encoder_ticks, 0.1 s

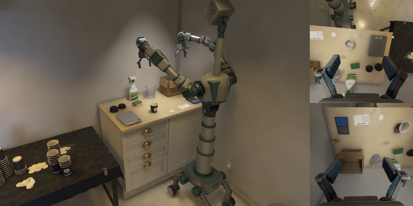R joints 142 9 -126 57 -36 100 -143, 515 -91 488, 0 0 -100, 0 100 0, 96. L joints -33 147 41 63 137 -115 16, 461 353 474, -25 0 -97, 0 100 0, 96. Torso joints 442. Base. Camera -1043 1298 959, 75 -52 -42, -57 -82 0
3659,2149,610,2699,1637,3191,416,96,1668,3715,2513,2769,3611,737,2225,96,442,0,0,2048

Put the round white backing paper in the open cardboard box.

3651,2168,604,2759,1631,3144,433,96,1663,3713,2516,2774,3609,741,2227,96,467,0,0,2048
